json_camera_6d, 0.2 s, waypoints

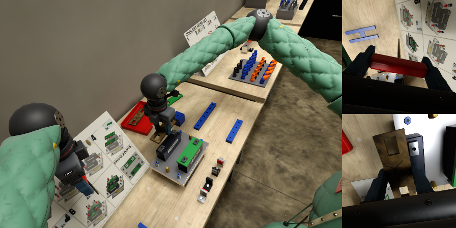R -32 61 772, 11 71 70, 84 31 -44, 43. L -235 169 523, 11 71 70, -53 -56 64, 83. Base. Camera 738, -11 -71 -70
{"right": {"position": [-0.032, 0.061, 0.772], "rotation": [0.532, -0.632, 0.563, 0.840, 0.311, -0.445], "gripper": 0.043}, "left": {"position": [-0.235, 0.169, 0.523], "rotation": [-0.842, 0.438, -0.315, -0.529, -0.557, 0.641], "gripper": 0.083}, "base": [0.000, 0.000, 0.000]}

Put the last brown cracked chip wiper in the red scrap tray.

{"right": {"position": [-0.065, 0.022, 0.850], "rotation": [0.553, -0.620, 0.556, 0.827, 0.326, -0.458], "gripper": 0.033}, "left": {"position": [-0.234, 0.169, 0.522], "rotation": [-0.843, 0.436, -0.317, -0.528, -0.551, 0.646], "gripper": 0.060}, "base": [0.000, 0.000, 0.000]}
